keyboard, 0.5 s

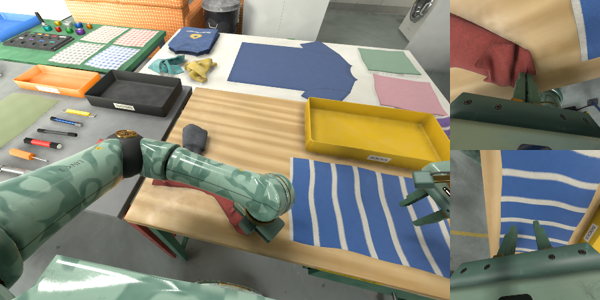R 421 423 156, 0 100 0, -14 0 99, 33. L 70 534 158, -4 100 4, 68 6 -73, 2. Base. Head 10 52. Camera 1404, 0 79 62, 100 0 0

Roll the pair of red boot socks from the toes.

L> a10 r21 w11 k7 q2 l7 z3
